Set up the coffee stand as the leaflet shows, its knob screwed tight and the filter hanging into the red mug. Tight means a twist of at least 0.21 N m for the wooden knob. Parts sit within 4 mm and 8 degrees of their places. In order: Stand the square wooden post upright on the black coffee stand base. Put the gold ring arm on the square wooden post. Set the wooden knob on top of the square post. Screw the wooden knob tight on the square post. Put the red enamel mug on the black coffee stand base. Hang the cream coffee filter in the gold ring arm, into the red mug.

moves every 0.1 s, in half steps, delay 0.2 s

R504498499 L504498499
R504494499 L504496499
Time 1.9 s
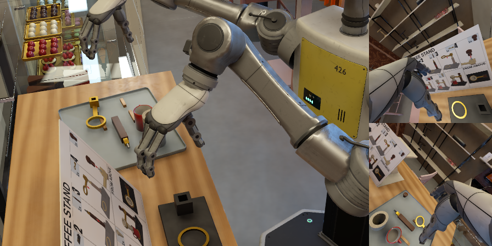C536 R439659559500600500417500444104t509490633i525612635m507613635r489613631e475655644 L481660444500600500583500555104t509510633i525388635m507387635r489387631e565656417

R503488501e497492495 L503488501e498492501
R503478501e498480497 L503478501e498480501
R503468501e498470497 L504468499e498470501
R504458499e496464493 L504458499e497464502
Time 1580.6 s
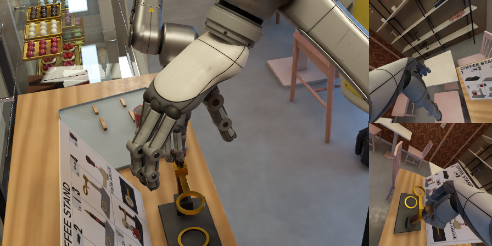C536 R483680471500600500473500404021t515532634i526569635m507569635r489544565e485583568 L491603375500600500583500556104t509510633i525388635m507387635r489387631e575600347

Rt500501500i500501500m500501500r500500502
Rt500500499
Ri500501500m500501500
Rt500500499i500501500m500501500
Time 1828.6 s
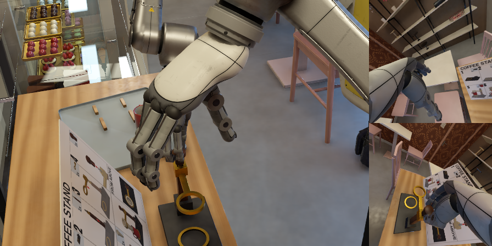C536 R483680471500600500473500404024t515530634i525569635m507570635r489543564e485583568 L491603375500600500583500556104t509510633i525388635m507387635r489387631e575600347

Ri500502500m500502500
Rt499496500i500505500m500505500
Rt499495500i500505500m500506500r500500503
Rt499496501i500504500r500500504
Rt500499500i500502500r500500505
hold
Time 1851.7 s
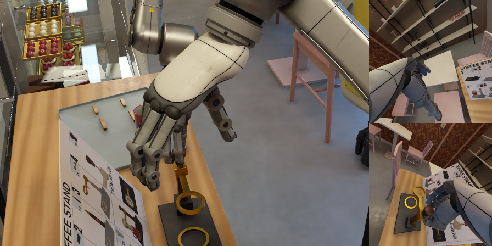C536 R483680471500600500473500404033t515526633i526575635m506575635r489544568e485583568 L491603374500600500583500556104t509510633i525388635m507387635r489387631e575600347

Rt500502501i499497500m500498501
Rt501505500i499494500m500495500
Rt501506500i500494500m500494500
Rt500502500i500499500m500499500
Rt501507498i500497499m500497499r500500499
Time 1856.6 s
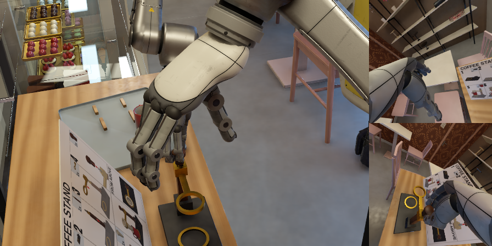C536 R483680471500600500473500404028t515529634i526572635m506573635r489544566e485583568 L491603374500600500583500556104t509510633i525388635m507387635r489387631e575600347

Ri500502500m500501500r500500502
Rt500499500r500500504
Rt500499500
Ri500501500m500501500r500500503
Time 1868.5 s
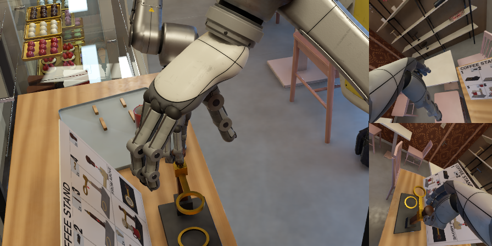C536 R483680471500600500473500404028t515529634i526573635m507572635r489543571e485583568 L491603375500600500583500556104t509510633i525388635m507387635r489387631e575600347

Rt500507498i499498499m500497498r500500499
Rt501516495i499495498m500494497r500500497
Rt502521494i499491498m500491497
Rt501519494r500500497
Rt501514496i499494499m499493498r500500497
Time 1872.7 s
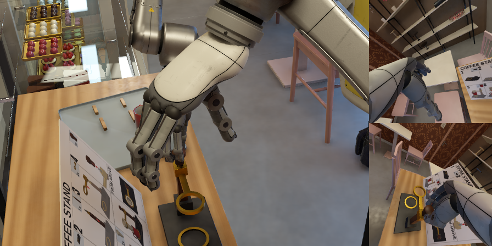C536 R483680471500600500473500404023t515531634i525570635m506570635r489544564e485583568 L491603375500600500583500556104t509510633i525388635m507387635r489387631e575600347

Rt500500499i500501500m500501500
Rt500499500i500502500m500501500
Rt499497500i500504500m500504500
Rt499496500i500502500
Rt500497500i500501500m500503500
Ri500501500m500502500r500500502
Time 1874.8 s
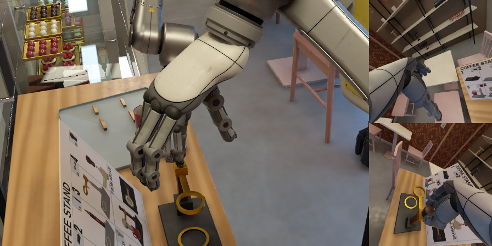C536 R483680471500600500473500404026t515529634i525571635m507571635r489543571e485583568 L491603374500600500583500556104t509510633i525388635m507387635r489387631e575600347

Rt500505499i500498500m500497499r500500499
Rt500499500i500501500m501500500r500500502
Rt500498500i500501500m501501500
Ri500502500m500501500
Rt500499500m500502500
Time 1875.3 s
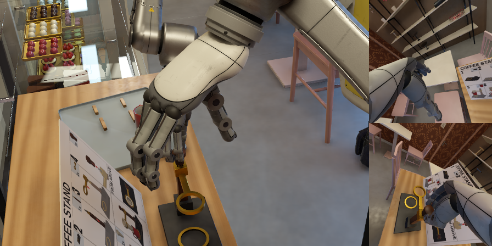C536 R483680471500600500473500404026t515529634i525571635m507571635r489543570e485583568 L491603374500600500583500556104t509510633i525388635m507387635r489387631e575600347

Rt500499500i500502500
Rt499497500i500503500m500503500
Ri500502500
Ri500502500m500503500
Rr500500501
Rt500499500i500502500m500502500
hold
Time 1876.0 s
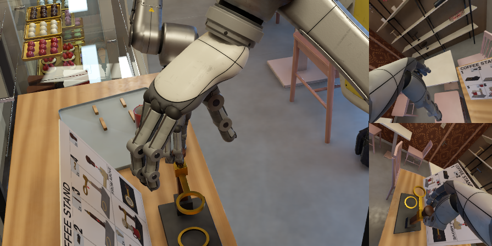C536 R483680471500600500473500404034t514526634i525575635m507576635r489543571e485583568 L491603374500600500583500556104t509510633i525388635m507387635r489387631e575600347

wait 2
Rt500503500i500498500m500497500
Rt501504500i500497500m500495500
hold
Rt501504500i500497500m500495500
Ri500497500
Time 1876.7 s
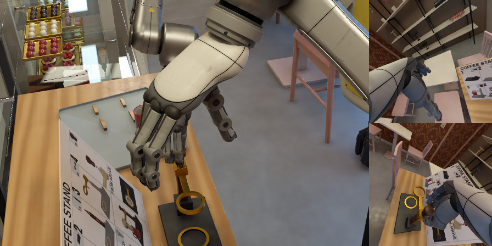C536 R483680471500600500473500404030t515528634i526574635m507573635r489543571e485583568 L491603374500600500583500556104t509510633i525388635m507387635r489387631e575600347

Rt500498500
Ri500497501m499500500
Rt500505499i499500500m500497499
Rt501515497i499496499m500493498r500500497
Rt502522494i499493497m500489496
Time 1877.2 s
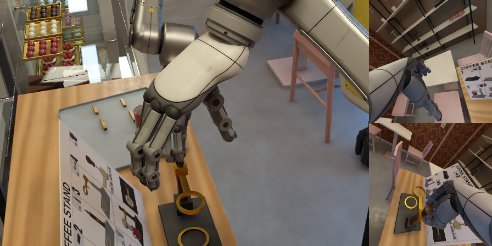C536 R483680471500600500473500404027t515527634i526570635m507570636r489543571e485583568 L491603374500600500583500556104t509510633i525388635m507387635r489387631e575600347

Rt501516496i500494498m499491497r500500497
Rt500507498i500497499m500496498r499500500
Rt500499500i500501500m500501500r500500502
Rt500498500
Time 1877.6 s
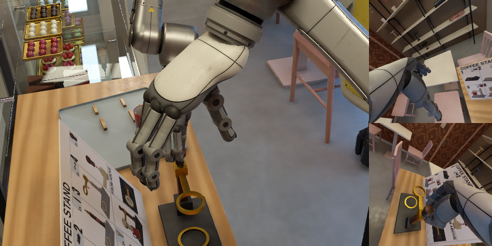C536 R483680471500600500473500404025t515530634i525570635m507570635r489543570e485583568 L491603374500600500583500556104t509510633i525388635m507387635r489387631e575600347

Ri499502500m500501500
Rt500499500m500501500
Rt500499500i500502500m500502500
Rt499496500i500503500m500504500
hold
Rt500498500i500502501m500504500
Ri501502501r500500501
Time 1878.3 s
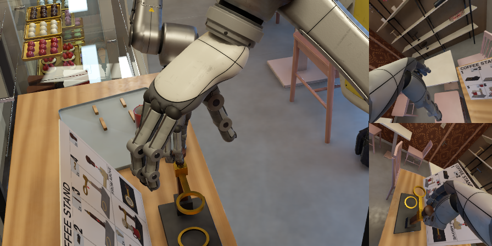C536 R483680471500600500473500404033t514526634i525574635m507574635r489543570e485583568 L491603374500600500583500556104t509510633i525388635m507387635r489387631e575600347

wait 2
Ri500501500
Rt500499500
Rt500503501i500496500m500496500
Rt501504501i500494500m500495500
Ri500494500m500495500
Rt500503500i500498500m500498500
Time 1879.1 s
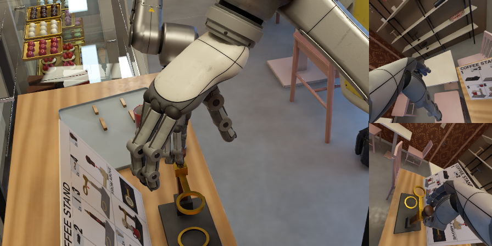C536 R483680471500600500473500404032t515526634i526574636m507575635r489543571e485583568 L491603374500600500583500556104t509510633i525388635m507387635r489387631e575600347

Rt501508498i500496499m500497499r500500499
Rt501515496i499493498m500494498r500500497
Rt502521493i499490497m499491496
Rt502519494r500500497
Rt501518495m499491497r500500497
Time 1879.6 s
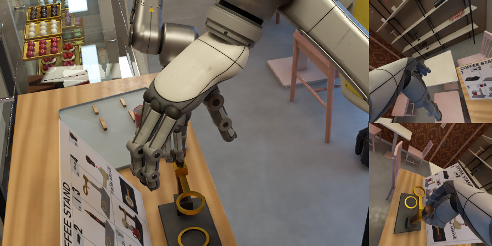C536 R483680471500600500473500404023t515531634i526570635m507571635r489544570e485583568 L491603375500600500583500556104t509510633i525388635m507387635r489387631e575600347

Rt501518495r500500497
Rt501517495m500492498r500500497
Rt501517495m500493497r500501497
Rt501515496i498492498m500494498r500501497
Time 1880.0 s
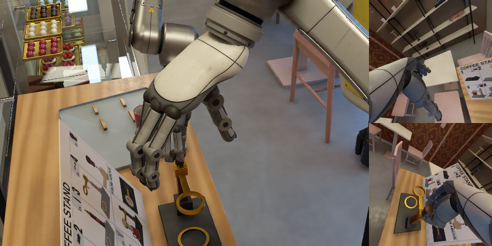C536 R483680471500600500473500404022t515532634i526569635m506569635r489544566e485583568 L491603375500600500583500556104t509510633i525388635m507387635r489387631e575600347

Rt500508498i499496499m500497499r500500499
Rt500501500i501500500m500500501r500499502
Rt500499500i500501500m500501500
Ri500501500
Ri500501500m500501500
Rt500500499i500501500m500501500
Rt499496500i500505500m500505500
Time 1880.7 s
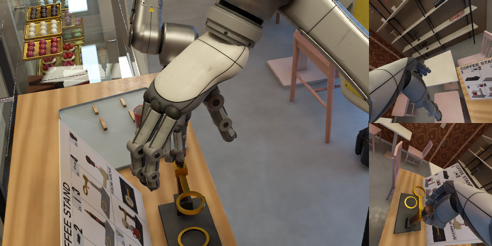C536 R483680471500600500473500404026t515529634i526571635m506571635r489543565e485583568 L491603374500600500583500556104t509510633i525388635m507387635r489387631e575600347

Rt499495500i500505500m500506500r500500503
Rr500500504
Rt500498500i500502500r500500505
Rm501500500
hold
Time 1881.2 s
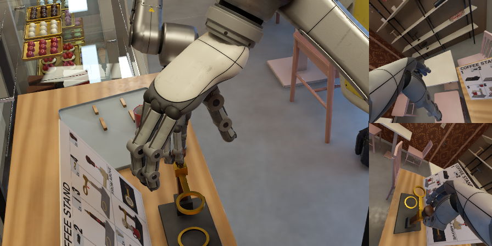C536 R483680471500600500473500404036t514524634i526576635m506577635r489543569e485583568 L491603374500600500583500556104t509510633i525388635m507387635r489387631e575600347

Rr500500501
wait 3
Rt501504500i499496500m500496500
Rt501505500i499495500m500495500
Rt501505500i500495500m500495500
Rt501504500i500495500m500495500
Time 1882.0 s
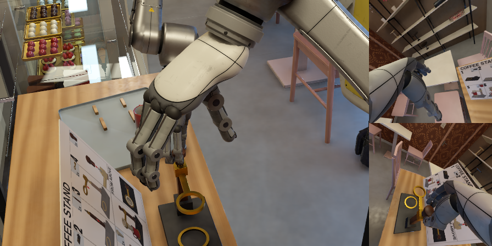C536 R483680471500600500473500404030t515527634i525573635m507573635r489543571e485583568 L491603375500600500583500556104t509510633i525388635m507387635r489387631e575600347

Rt501504500i500497500
Rt500507498i499497499m500496498r500500499
Rt501515496i499494498m499494497r500500497
Rt501518494i499493497m499492496
Rt501517495r500500497
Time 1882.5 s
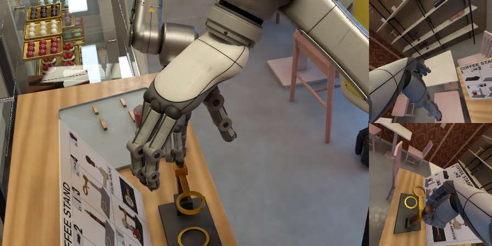C536 R483680471500600500473500404023t515530634i525569635m507570635r489543570e485583568 L491603374500600500583500556104t509510633i525388635m507387635r489387631e575600347

Rt501518495i499491498m500491497r500500497
Rt501519495i499490498m500490497r500500497
Rt501520494r500500497
Rt501519494r500501497
Rt500510497i499496498m500496498r500500499
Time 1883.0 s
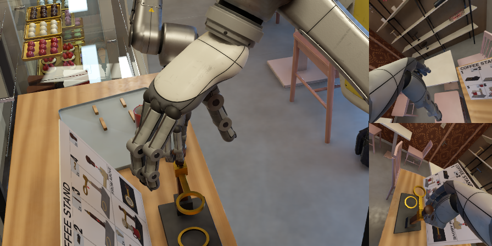C536 R483680471500600500473500404022t515531634i526569635m507569635r489543566e485583568 L491603375500600500583500556104t509510633i525388635m507387635r489387631e575600347

Rt500500499i500501500m500500499r500500502
Rt500499500m500501500
Ri500501500m500501500
Ri500501500m500501500
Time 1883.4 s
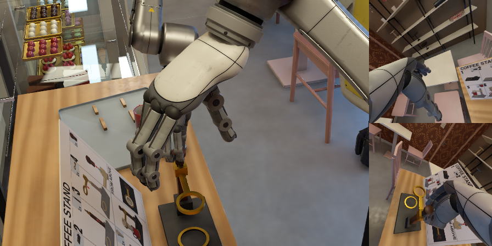C536 R483680471500600500473500404025t515529634i526570635m507570635r489544566e485583568 L491603374500600500583500556104t509510633i525388635m507387635r489387631e575600347

Rt500499500i500502500m500501500
Rt499496500i500505500m500506500
Rt499495500i500505500r500500502
Ri500504500m500504500r500500504
Rt500499500r500500504
Rr500500503
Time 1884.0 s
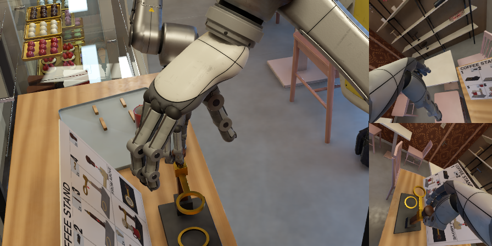C536 R483680471500600500473500404036t514525634i526576635m507576635r489544568e485583568 L491603374500600500583500556104t509510633i525388635m507387635r489387631e575600347

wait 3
Rt501503500i500497500m500497500
Rt501505500i500495500m500495500
hold
Rt501504500i500495500m500495500
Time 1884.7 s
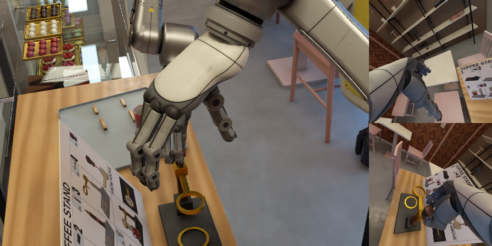C536 R483680471500600500473500404031t515527634i526574635m507574635r489544571e485583568 L491603374500600500583500556104t509510633i525388635m507387635r489387631e575600347

Rt501503500
Rt500505499i499498499m500498499
Rt501514496i499495498m500495497r500500497
Rt502522493i498491497m500491496
Rt502521493r500500497
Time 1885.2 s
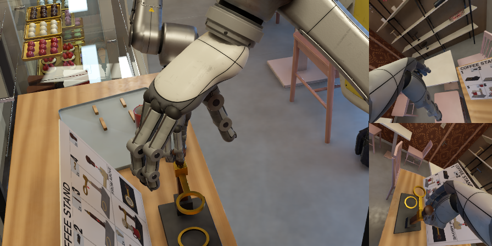C536 R483680471500600500473500404024t515530634i526570635m507570635r489544571e485583568 L491603375500600500583500556104t509510633i525388635m507387635r489387631e575600347

Rt502522493i498489497m499489496r500500497
Rt501521493r500500497
Rt501521493r500500497
Rt501521493r500501497
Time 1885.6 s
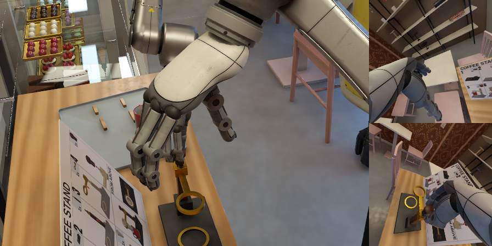C536 R483680471500600500473500404022t515532634i525569635m506569634r489544566e485583568 L491603375500600500583500556104t509510633i525388635m507387635r489387631e575600347

Rt501511497i499495498m500495498r500500499
Rt500501500i500501500m501500500r500500502
Rt500499500m500501500
Ri500501500m500501500
Rt500500499i500501500m500501500
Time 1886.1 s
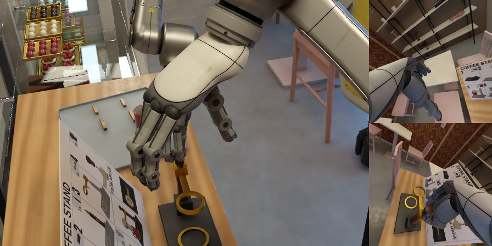C536 R483680471500600500473500404024t515530634i525570635m507570635r489544565e485583568 L491603375500600500583500556104t509510633i525388635m507387635r489387631e575600347

Rt500499500i500501500m500501500
Rt499497500i500504500m500504500
Rt499496500
Rt500497500
Ri500502500m500502500r500500503
Rr500500504
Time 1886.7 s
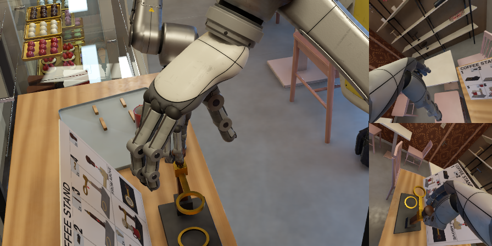C536 R483680471500600500473500404033t515526634i525574635m506575635r489544566e485583568 L491603374500600500583500556104t509510633i525388635m507387635r489387631e575600347

Ri500502500
Rr500500502
hold
Rt500502501i500498501m500498501r500500501
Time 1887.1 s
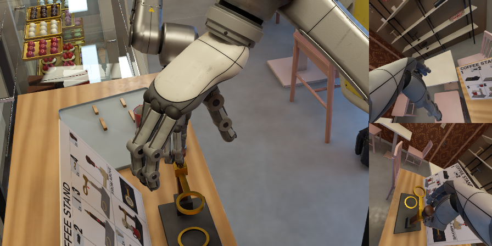C536 R483680471500600500473500404035t514525634i525577635m506576635r489544570e485583568 L491603374500600500583500556104t509510633i525388635m507387635r489387631e575600347

Rt501504501i500497501m500496501
Ri500496500
Rt501505500i500494500m500494500
Rt500505499i500497499m500498499
Rt501512497i499494499m500495498r500500498
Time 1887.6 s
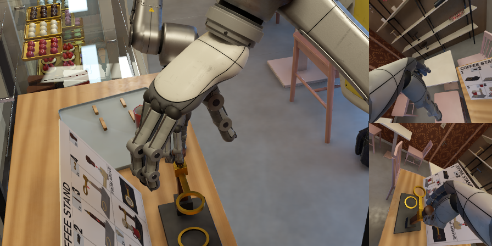C536 R483680471500600500473500404027t515529635i525572635m506572636r489544571e485583568 L491603375500600500583500556104t509510633i525388635m507387635r489387631e575600347

Rt502519494i499492497m500492496r500500497
Rt502521493i499490497m500490496r500500497
Rt501514496i499493498m500493497r500500497
Rt501514496r500500497
Rt501514497m500493498r500500497
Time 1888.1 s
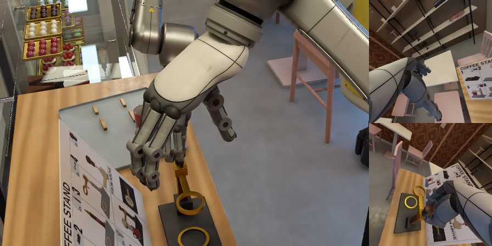C536 R483680471500600500473500404022t516532634i526570635m507570635r489544568e485583568 L491603375500600500583500556104t509510633i525388635m507387635r489387631e575600347

Rt501514496r500500497
Rt501514496r500501497
Rt500507498i500497499m500497499r500500499
Rt500500499i500501500m500500499r500500502
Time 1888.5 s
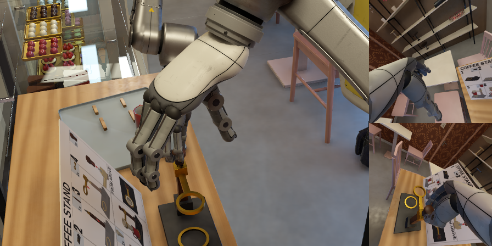C536 R483680471500600500473500404022t515532634i525570635m507570635r489544564e485583568 L491603375500600500583500556104t509510633i525388635m507387635r489387631e575600347

Rt500499500m500501500
hold
Ri500501500m500501500
Rt500499500i500502500m500502500
Rt499496500i500505500m500505500
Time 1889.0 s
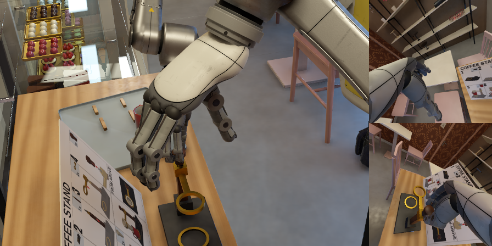C536 R483680471500600500473500404026t515529634i525571635m507572635r489544566e485583568 L491603374500600500583500556104t509510633i525388635m507387635r489387631e575600347

Ri500503500m500504500
Ri500502500r500500501
Ri500501500r500499503
Rm500501500r500499504
Ri500501500r500500504
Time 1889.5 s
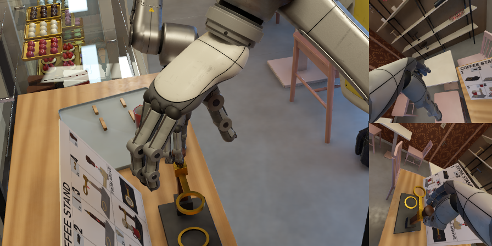C536 R483680471500600500473500404034t514525634i525575635m507576635r489544566e485583568 L491603374500600500583500556104t509510633i525388635m507387635r489387631e575600347

hold
Ri500501500
Rt501504500i500498500m500497500r500500501
Rt501505500i500497500m500496500
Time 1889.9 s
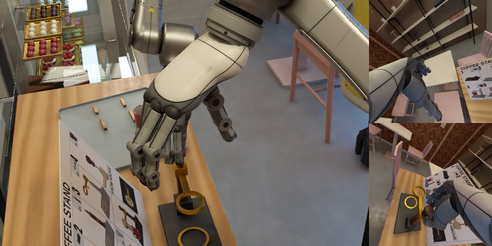C536 R483680471500600500473500404035t514525634i525576635m507577635r489544571e485583568 L491603375500600500583500556104t509510633i525388635m507387635r489387631e575600347

Rt501505500m500496500
Rt501504500i500497500m500496500
Rt500499500i500497500m500496500
Rt500499500i500497500
Rt500504499i500501500m500499499
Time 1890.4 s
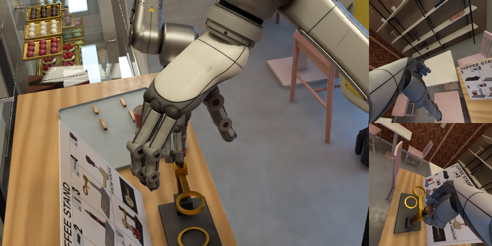C536 R483680471500600500473500404026t515530634i525572635m507572635r489544571e485583568 L491603375500600500583500556104t509510633i525388635m507387635r489387631e575600347

Rt501512497i500498499m500496498r500500498
Rt501513497i500497499r500500497
Rt501511498r500500497
Rt501512497i499496499m500494498r500500497
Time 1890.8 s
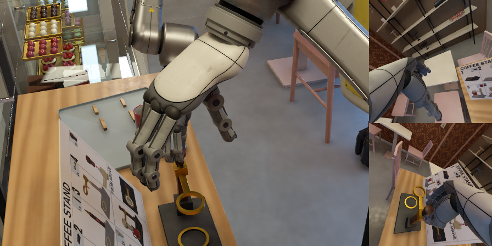C536 R483680471500600500473500404023t515531634i526571635m507570635r489544570e485583568 L491603375500600500583500556104t509510633i525388635m507387635r489387631e575600347

Rt501514496i499495499m500493498r500500497
Rt501515496i499494499m500492498r500500497
Rt501516495m500492497r500500497
Rt501516496r500501497
